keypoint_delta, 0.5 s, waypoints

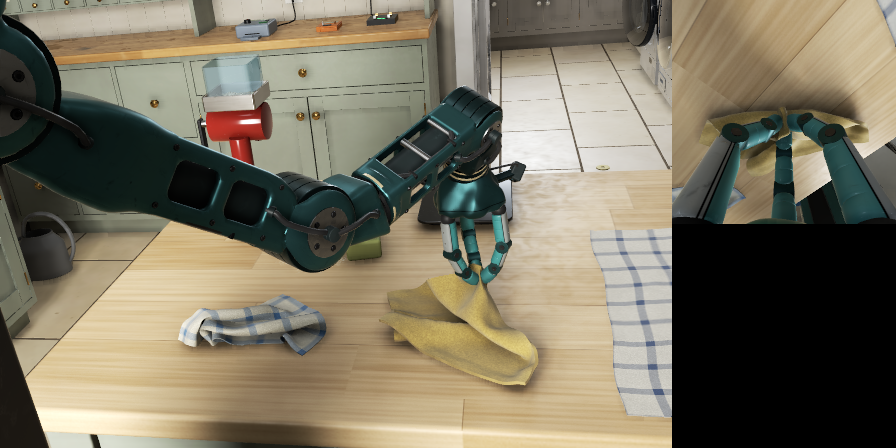R 142 512 917, 6 99 -9, 4 -9 -99, 2, tips 0 -9 154, 9 5 154, -8 4 154. Camera 1466, -5 41 91, 99 11 0

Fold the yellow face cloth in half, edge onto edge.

R551518498524495572483507486t500534475i460477462m540477461
